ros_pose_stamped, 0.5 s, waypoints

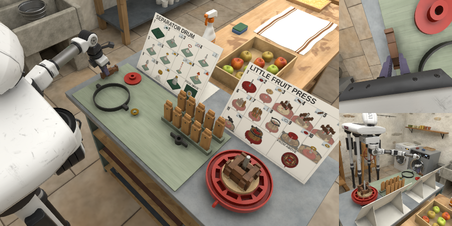R 683 467 43, 22 0 -98, 0 -100 0, 19. Base. Camera 157 -489 931, 48 45 -75, 70 -71 2
pose: {position: {x: 0.6827, y: 0.4666, z: 0.0428}, orientation: {x: -0.994, y: 0.001, z: -0.111, w: 0.002}}
gripper: {position: 0.0193}
base: {forward: 0.0000, left: 0.0000, turn_left: 0.000}

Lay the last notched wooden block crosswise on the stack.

pose: {position: {x: 0.6862, y: 0.4155, z: 0.1298}, orientation: {x: -0.993, y: 0.047, z: -0.112, w: -0.004}}
gripper: {position: 0.0003}
base: {forward: -0.0001, left: -0.0001, turn_left: 0.000}
